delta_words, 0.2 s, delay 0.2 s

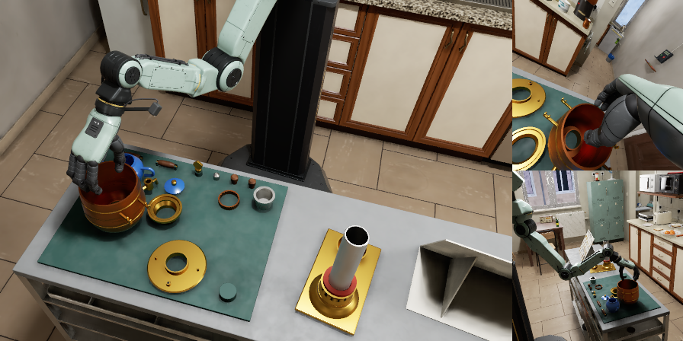R -321 889 700, -3 100 -5, -51 -6 -86, 59, tips 20 15 149, 27 94 150, 5 93 150, -16 94 146. Base. Camera 1093, 3 77 64, 100 -4 0

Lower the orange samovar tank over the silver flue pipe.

R right 5 down 26 away 13 tipaway 0 close 19t501515498i500488499m500492499r500495500 B500500500
